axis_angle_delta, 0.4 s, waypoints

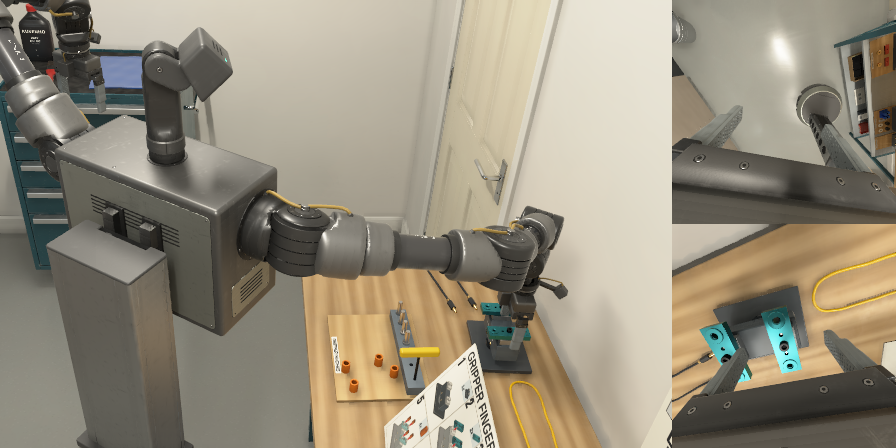R 524 -577 112, -1 0 -100, -88 -47 0, 106. L 346 530 445, 0 0 -100, 0 -100 0, 110. Base. Camera -740 -729 1201, 74 37 -57, 48 -87 6

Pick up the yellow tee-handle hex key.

right position: -1.7 1.2 3.0; rotation: 0.00 -0.01 1.00 10.4
left position: 0.0 0.0 0.0
base: 0.0 0.0 0.0
